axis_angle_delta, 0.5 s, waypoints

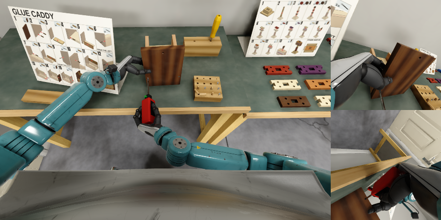R 399 67 860, 99 7 -9, -10 92 -38, 35, tips 9 23 123, 23 71 125, 6 75 125. L 560 72 910, 8 -90 -42, -100 -9 0, 11, tips 15 -37 123, 22 -63 126, 3 -64 126. Base. Head 0 62. Camera 125 0 1365, 47 0 -88, 0 -100 0

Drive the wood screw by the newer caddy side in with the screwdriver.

right position: 0.9 -0.2 0.2; rotation: 0.68 -0.53 -0.50 0.6; gripper: 2.1; thumb: 1.2 3.9 -1.5; index: -0.4 -2.6 -0.8; middle: -0.2 -1.7 -0.5
left position: -0.6 -0.3 -0.6; rotation: 0.21 0.78 -0.59 1.4; gripper: 0.0; thumb: 0.6 -3.9 -2.4; index: -0.3 3.5 -1.8; middle: 0.2 2.0 -0.9
base: 0.0 0.0 0.0
